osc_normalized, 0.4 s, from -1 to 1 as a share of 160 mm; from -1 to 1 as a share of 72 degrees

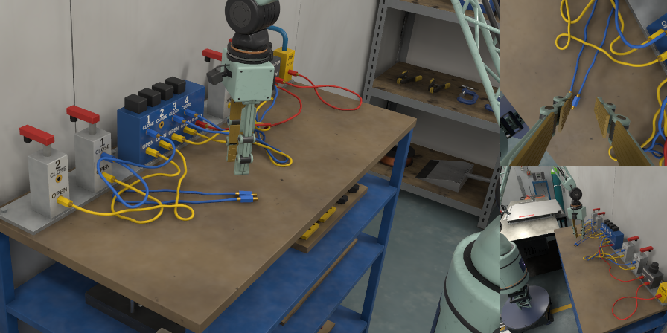R 654 -26 94, 1 0 -100, 75 -66 1, 50. Base. Camera -28 1145 823, 42 -77 -48, -85 -52 9

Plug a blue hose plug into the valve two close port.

[-0.099, 0.009, -0.128, -0.002, -0.001, -0.181, 0.44, 0.000, 0.000, 0.000]
